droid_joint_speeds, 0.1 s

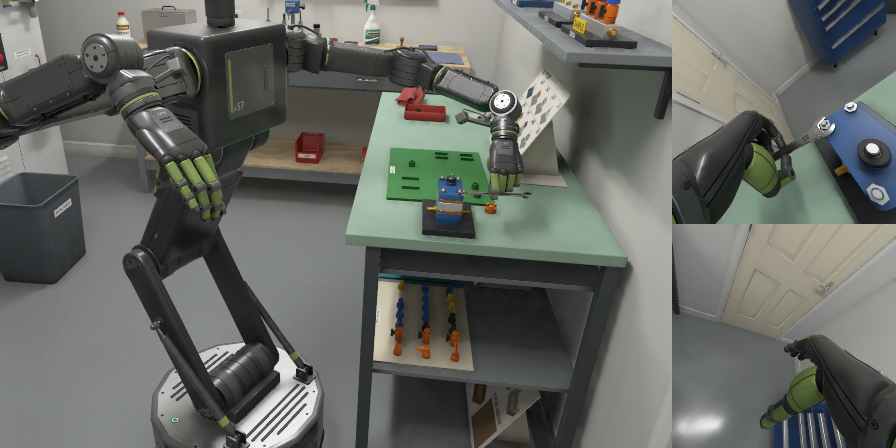R joints 112 106 -86 123 -93 78 -163, 341 -451 1137, 1 -1 -100, 100 0 1, 96, tips 15 -12 123, 21 106 124, 4 106 125, -13 107 122, -28 104 102. L joints 79 41 -89 55 123 -59 -67, 606 253 949, 3 -4 -100, -39 92 -5, 2, tips 18 -33 107, 19 -56 107, 6 -43 66, -10 -40 59, -21 -38 54. Torso joints 476. Base. Camera 931 -1007 1489, -46 77 -44, 85 52 2

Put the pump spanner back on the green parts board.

[0.00, 0.00, 0.00, 0.00, 0.00, 0.00, 0.00, 0.00, 0.000, 0.000, 0.000, 0.000, 0.000, 0.000, 0.000, 0.000, 0.000, 0.000, 0.000, 0.000, 0.000, 0.000, 0.000, 0.02, -0.14, 0.07, -0.39, 0.05, -0.20, -0.18, 1.00, 0.000, 0.000, 0.000, 0.000, 0.000, 0.000, 0.000, 0.000, 0.000, 0.000, 0.000, 0.000, 0.000, 0.000, 0.000, 0.000, 0.000, 0.000, 0.00]
